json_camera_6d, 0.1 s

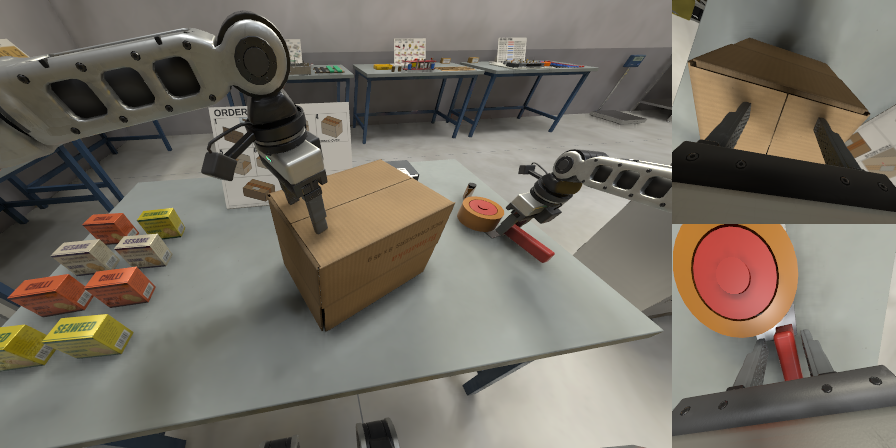R 474 10 614, -7 60 80, 95 -21 24, 42. L -51 -23 368, 14 67 73, -58 -55 60, 81. Base. Head -8 42. Camera 451, 0 -74 -67
{"right": {"position": [0.474, 0.010, 0.614], "rotation": [-0.313, -0.771, 0.554, 0.947, -0.212, 0.239], "gripper": 0.042}, "left": {"position": [-0.051, -0.023, 0.368], "rotation": [-0.803, 0.507, -0.312, -0.580, -0.546, 0.605], "gripper": 0.081}, "base": [0.000, 0.000, 0.000], "head": [-0.139, 0.732]}

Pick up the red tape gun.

{"right": {"position": [0.474, 0.018, 0.624], "rotation": [-0.312, -0.773, 0.552, 0.948, -0.213, 0.238], "gripper": 0.042}, "left": {"position": [-0.049, -0.020, 0.373], "rotation": [-0.799, 0.512, -0.316, -0.586, -0.543, 0.602], "gripper": 0.080}, "base": [0.000, 0.000, 0.000], "head": [-0.138, 0.732]}
